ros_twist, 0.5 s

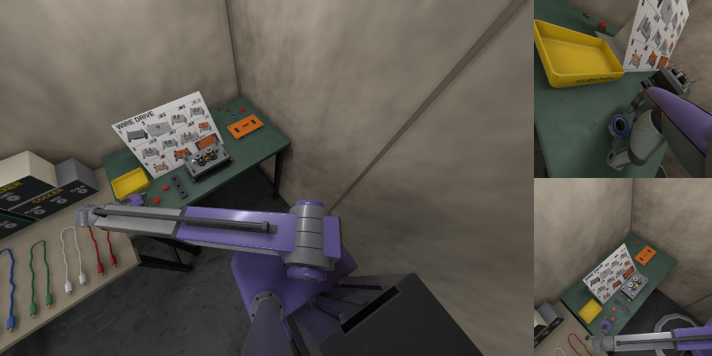R 569 532 11, 0 0 -100, 63 -78 0, 25, tips 16 17 107, 16 79 105, 6 36 87, -9 32 78, -18 32 70. Base. Camera 15 142 826, 45 -23 -86, -46 -89 0

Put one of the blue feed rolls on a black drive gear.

twist: {linear: {x: 0.000, y: 0.000, z: -0.020}, angular: {x: 0.00, y: 0.00, z: 0.00}}
gripper: {position: 0.024}
thumb: {thumb_x: 0.001, thumb_y: 0.003, thumb_z: -0.001}
index: {index_x: 0.001, index_y: -0.004, index_z: 0.001}
middle: {middle_x: 0.000, middle_y: 0.000, middle_z: 0.000}
ring: {ring_x: 0.000, ring_y: 0.000, ring_z: 0.000}
little: {little_x: 0.000, little_y: 0.000, little_z: 0.000}
cmd_vel: {linear: {x: 0.000, y: 0.000}, angular: {z: 0.000}}
